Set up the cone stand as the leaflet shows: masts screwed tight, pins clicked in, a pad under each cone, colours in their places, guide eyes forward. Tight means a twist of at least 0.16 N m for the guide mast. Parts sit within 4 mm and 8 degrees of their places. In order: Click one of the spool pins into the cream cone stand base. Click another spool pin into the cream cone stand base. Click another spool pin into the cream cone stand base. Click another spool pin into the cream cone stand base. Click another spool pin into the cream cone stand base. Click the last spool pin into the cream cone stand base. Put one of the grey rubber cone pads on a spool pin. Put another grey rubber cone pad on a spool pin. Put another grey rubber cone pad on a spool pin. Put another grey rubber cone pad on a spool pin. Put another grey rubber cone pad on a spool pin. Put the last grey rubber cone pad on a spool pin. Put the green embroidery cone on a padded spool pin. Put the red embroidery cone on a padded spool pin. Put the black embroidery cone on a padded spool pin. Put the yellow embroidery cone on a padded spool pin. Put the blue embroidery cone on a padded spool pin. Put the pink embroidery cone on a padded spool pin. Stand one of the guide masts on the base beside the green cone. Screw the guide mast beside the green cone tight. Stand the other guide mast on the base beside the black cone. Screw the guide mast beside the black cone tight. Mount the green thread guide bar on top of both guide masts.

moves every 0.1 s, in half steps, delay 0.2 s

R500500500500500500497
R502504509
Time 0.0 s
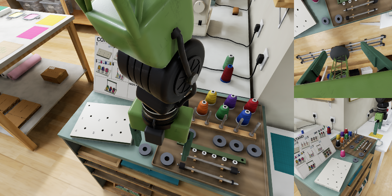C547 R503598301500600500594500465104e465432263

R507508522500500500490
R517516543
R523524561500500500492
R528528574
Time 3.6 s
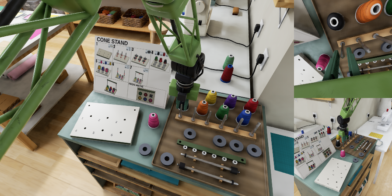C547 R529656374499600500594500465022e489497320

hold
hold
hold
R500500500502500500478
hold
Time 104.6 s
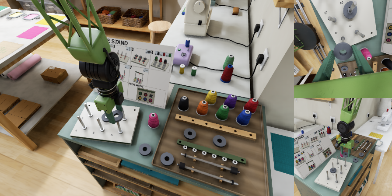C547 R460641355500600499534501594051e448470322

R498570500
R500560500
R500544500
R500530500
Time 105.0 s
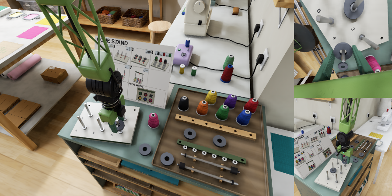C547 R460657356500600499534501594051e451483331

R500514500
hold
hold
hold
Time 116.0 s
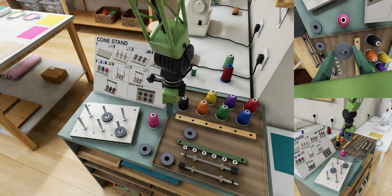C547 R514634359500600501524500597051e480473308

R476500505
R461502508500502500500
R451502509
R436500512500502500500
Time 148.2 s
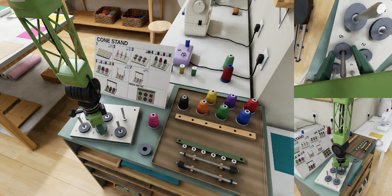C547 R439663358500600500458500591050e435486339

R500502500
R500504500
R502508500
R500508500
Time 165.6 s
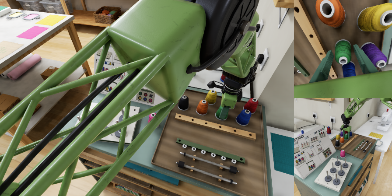C547 R576663377500600500535500594049e515525313

hold
hold
R500500500500500500490
hold
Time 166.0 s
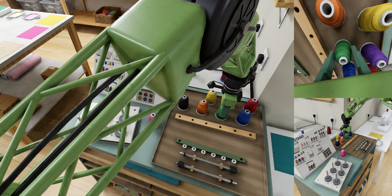C547 R576663377500600500535500594045e515525313

hold
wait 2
R500486500
R500472500
R498456500
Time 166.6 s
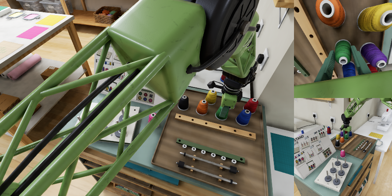C547 R576663377500600500535500594045e515524313

R498444500
R498430500
R498418500500500502500
R500412500
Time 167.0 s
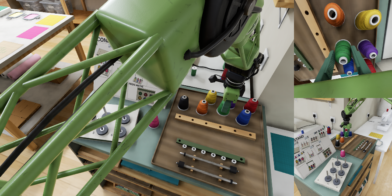C547 R576651377500600500535500594045e513516311

R500414500
R488424499
R473440500
R451462501
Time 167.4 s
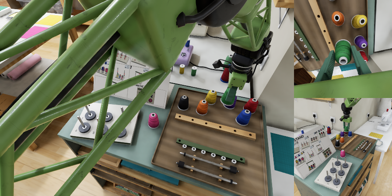C547 R574632377499600500535500594045e509504308

R434480503
R420492502
R412496498
R410498500
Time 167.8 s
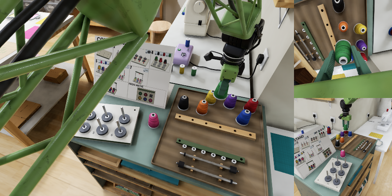C547 R562628377500600500535500594045e501494308

R411498502
R411498504
R413498503
R413498503
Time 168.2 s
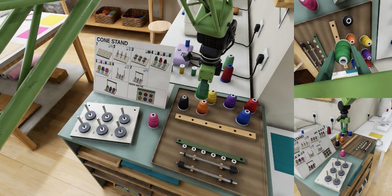C547 R543628377500600500535500594045e491485310

R415498503
R411500502
R409500502
R411502504
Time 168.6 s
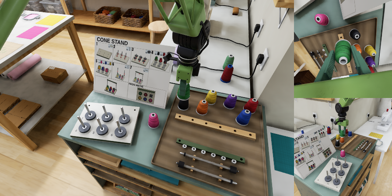C547 R521627378500600500535500594045e481479313

R413502505
R413502505
R409500502
R408498499
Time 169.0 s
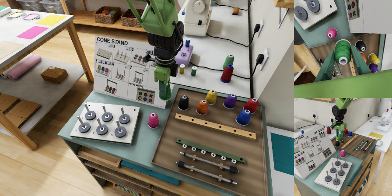C547 R505628379500600500535500594045e470474316

R408498499
R409496502
R411498502
R411500502
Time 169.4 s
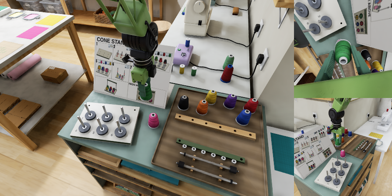C547 R485627379500600500535500594045e458469318

R412502500
R412500500
R411500504
R411500504
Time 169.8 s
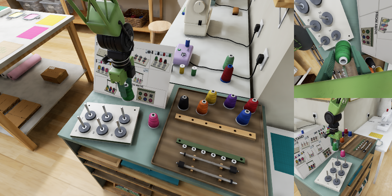C547 R466628379500600500535500594045e446466321

R411500504
R412500500
R412500498
R412498500
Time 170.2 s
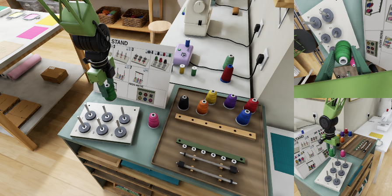C547 R445628380500600500535500594045e433464323

R409500504
R411502504
R418506500
R445518500
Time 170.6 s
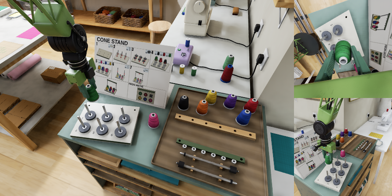C547 R426628380500600500535500594045e420463324

R471532500
R491538502
R496530501
R498514500
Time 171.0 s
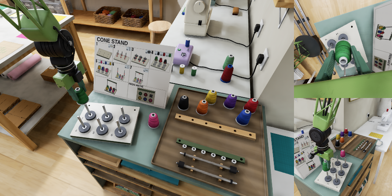C547 R420634380499600499535501594045e415467328

hold
hold
hold
R502502500
R506502501
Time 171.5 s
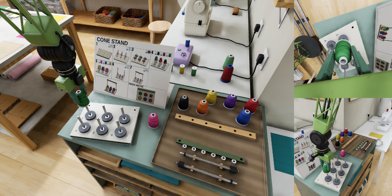C547 R420635380499600500535501594045e415468329

R508504502
R506506499
R502510498
R502510500
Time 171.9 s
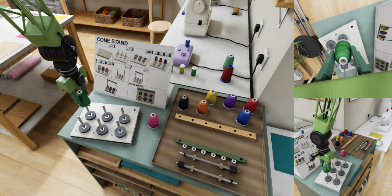C547 R421637380499600500535501594045e416469330

R502512502
R500510500
R500510500
R500510500
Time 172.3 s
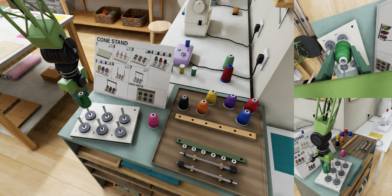C547 R421639380499600500535501594045e416471331

R500512500
R500512500
R500510500
R500512500
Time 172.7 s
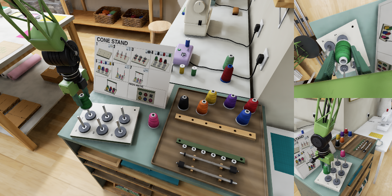C547 R421641380499600500535501594045e416473332

R500512500
R500512500
R500510500
R500510500
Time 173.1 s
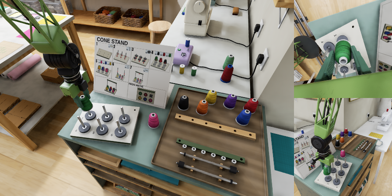C547 R421644380499600500535501594045e417475334

R500512500
R500512498
R500512498
R500510500
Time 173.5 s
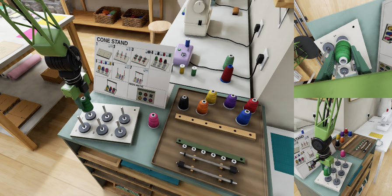C547 R421646380499600500535501594045e417476335

R500512500
R500512500
R500512500
R500512500
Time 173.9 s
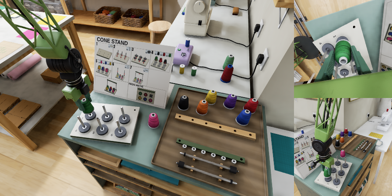C547 R421649380499600500535501594045e417478337

R500512500
R500510500
R498510498
R498510498
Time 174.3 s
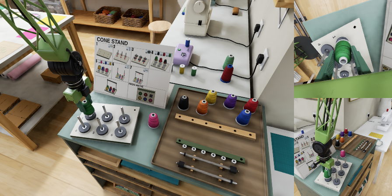C547 R421651380499600500535501594045e417480338

R500512500
R500512502
R500512500
R500510500
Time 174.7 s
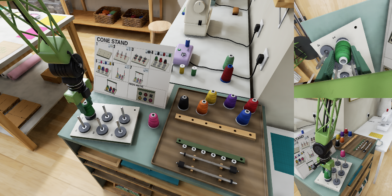C547 R421654380499600500535501594045e417482339

R500510500
R500512502
R500512502
R500510500
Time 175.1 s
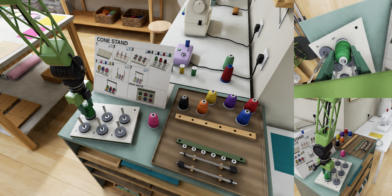C547 R421656380499600500535501594045e417484340

R500510500
R500500500
hold
hold
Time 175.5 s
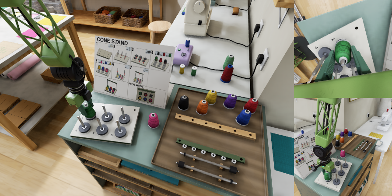C547 R421657380499600500535501594045e417485341

hold
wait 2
R500500500500500500515
R500500500500500500511
hold
